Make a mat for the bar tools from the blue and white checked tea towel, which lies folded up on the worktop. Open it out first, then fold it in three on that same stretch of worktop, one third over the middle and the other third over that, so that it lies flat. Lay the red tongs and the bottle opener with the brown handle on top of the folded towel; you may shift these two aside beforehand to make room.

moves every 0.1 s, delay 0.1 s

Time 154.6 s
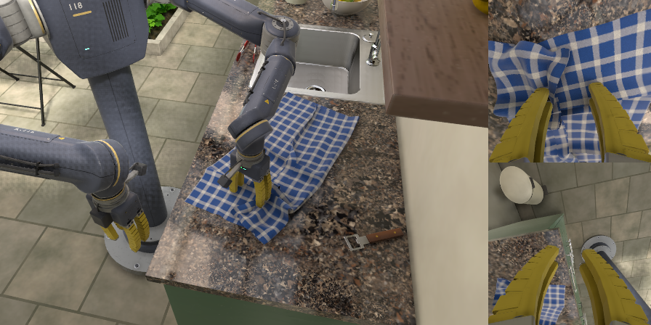C547 R433685364500600501411499547039e350613380 L502709415500600499419501558066e522639497

L514500529
L514500528
L515500528
L515500529
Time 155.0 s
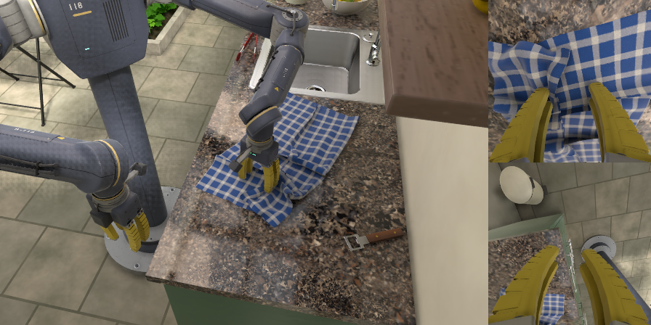C547 R433685364500600501411499547039e350613380 L508709427500600499419501558066e529638509

L514500529
L514501528
L515501528
L515500529
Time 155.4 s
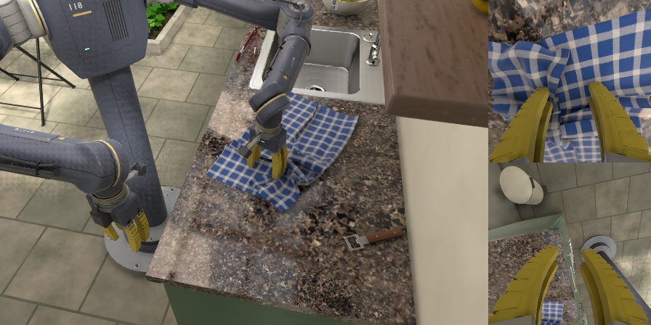C547 R433685364500600501412499547039e350613380 L514710440500600499419501558066e535638521

L514500529
L514500529
L515500529
L515500528
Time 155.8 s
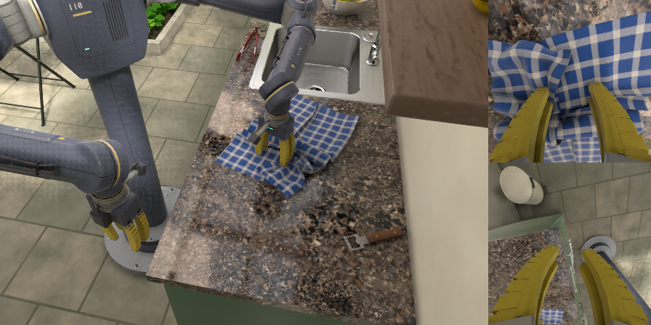C547 R433685364500600501411499547039e350613380 L520709453500600499419501558066e539637534

L514501528
L514501529
L514501529
L515500528
